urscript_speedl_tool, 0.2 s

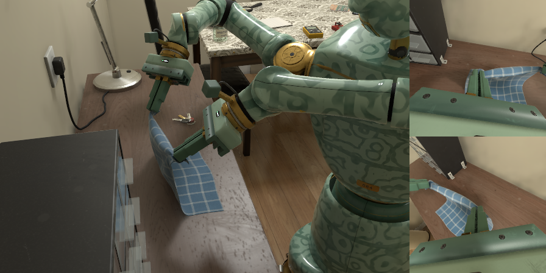R -137 437 812, -36 65 -67, -88 1 48, 2. L -63 440 623, -82 58 -4, -5 0 100, 2. Camera 1388, -2 54 84, 100 4 0

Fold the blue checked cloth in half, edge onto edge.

speedl(in_tool([-0.058, 0.074, 0.167, 0.00, 0.00, 0.00]), a=5) # right
rq_move(248) # right
speedl(in_tool([-0.060, -0.034, 0.178, -0.02, -0.02, 0.06]), a=5) # left
rq_move(250) # left
